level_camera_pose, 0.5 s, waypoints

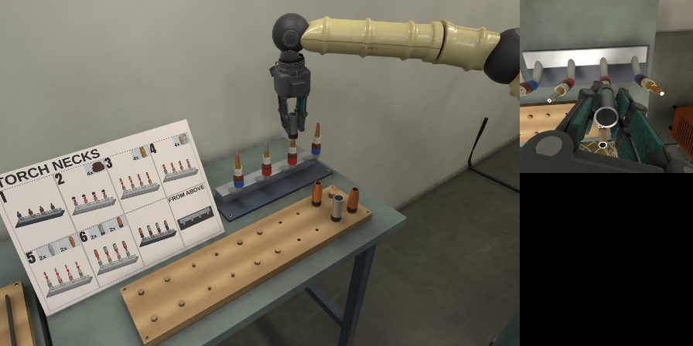R 79 454 865, 5 100 1, 96 -5 26, 23. Camera 643, -1 58 81, 100 2 0
R520614466505600501596495526023

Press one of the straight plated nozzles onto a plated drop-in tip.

R519620466515599504595485526010
